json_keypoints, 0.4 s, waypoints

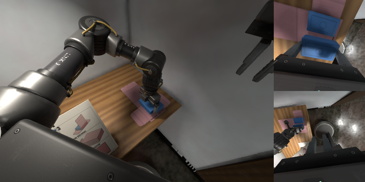R 385 -146 467, 0 1 -100, -42 -91 -1, 22. L 476 85 82, 0 1 -100, -53 -85 -1, 104. Base. Head 20 50. Camera 122 26 629, 60 22 -77, 34 -94 0
{"right": {"points": [384.7, -146.6, 587.0, 393.7, -127.0, 467.1, 376.1, -164.9, 466.9]}, "left": {"points": [475.2, 84.0, 202.3, 443.0, 32.0, 81.9, 508.1, 137.3, 82.8]}, "base": [0.0, 0.0, 0.000], "head": [0.350, 0.880]}

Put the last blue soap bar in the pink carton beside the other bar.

{"right": {"points": [384.4, -146.0, 586.8, 393.5, -126.4, 467.0, 375.8, -164.3, 466.7]}, "left": {"points": [471.9, 79.0, 203.4, 443.6, 32.4, 83.2, 500.7, 126.4, 83.6]}, "base": [0.0, 0.0, -0.001]}
